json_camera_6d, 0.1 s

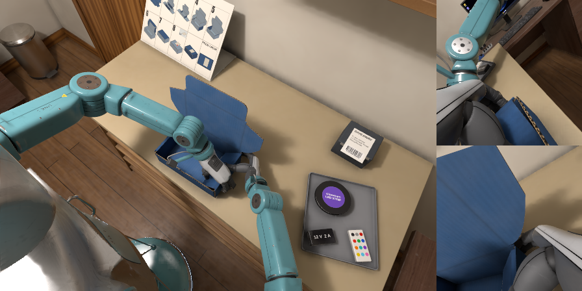R 40 39 867, -79 -31 53, 61 -41 68, 83, tips 14 -2 124, 21 96 125, 4 96 125. L -3 122 835, -1 49 87, -82 -50 27, 51, tips 15 -7 124, 21 -74 126, 4 -73 125. Base. Camera 833, 1 -49 -87
{"right": {"position": [0.040, 0.039, 0.867], "rotation": [-0.008, -0.856, -0.517, 0.611, -0.414, 0.675], "gripper": 0.083, "thumb": [0.014, -0.002, 0.124], "index": [0.021, 0.096, 0.125], "middle": [0.004, 0.096, 0.125]}, "left": {"position": [-0.003, 0.122, 0.835], "rotation": [-0.565, 0.718, -0.406, -0.825, -0.495, 0.273], "gripper": 0.051, "thumb": [0.015, -0.007, 0.124], "index": [0.021, -0.074, 0.126], "middle": [0.004, -0.073, 0.125]}, "base": [0.000, 0.000, 0.000]}

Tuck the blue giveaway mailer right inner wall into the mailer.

{"right": {"position": [0.054, 0.037, 0.854], "rotation": [0.052, -0.815, -0.577, 0.685, -0.392, 0.615], "gripper": 0.084, "thumb": [0.014, -0.002, 0.124], "index": [0.021, 0.096, 0.125], "middle": [0.004, 0.096, 0.125]}, "left": {"position": [-0.001, 0.127, 0.840], "rotation": [-0.566, 0.718, -0.406, -0.825, -0.494, 0.276], "gripper": 0.044, "thumb": [0.015, -0.010, 0.124], "index": [0.021, -0.069, 0.125], "middle": [0.004, -0.070, 0.125]}, "base": [0.000, 0.000, 0.000]}
